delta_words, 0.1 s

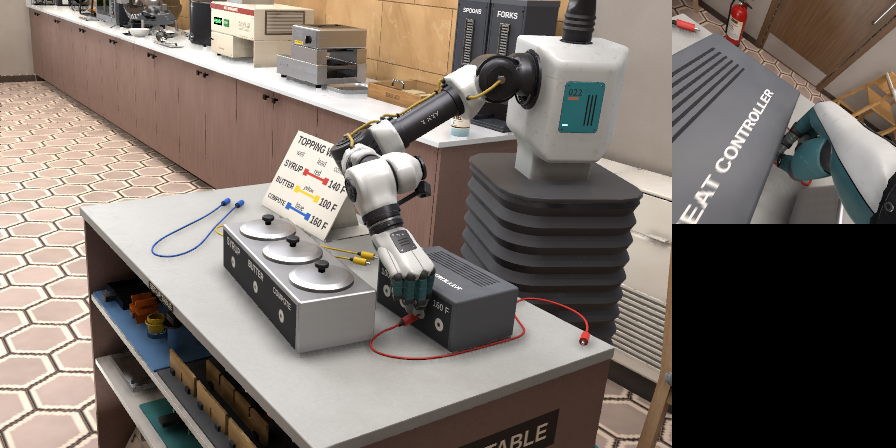R 158 545 1161, 8 100 5, 54 0 -84, 0, tips 13 41 124, 17 52 125, 6 43 70, -10 41 62, -21 40 56. Base. Camera 600, 2 33 94, 100 -5 0

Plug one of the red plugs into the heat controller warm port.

R left 7 up 12 near 8 open 17t503483501i498517501m500500504r500500502l500500501 B500500500
